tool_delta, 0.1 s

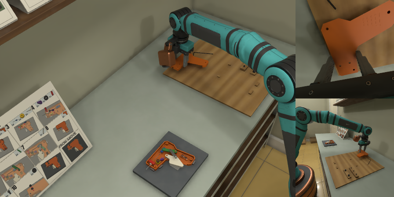R 110 1012 1189, 0 100 0, 76 0 -65, 51. Camera 1060, -3 73 69, 100 4 0

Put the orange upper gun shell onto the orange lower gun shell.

R493503485500500500494
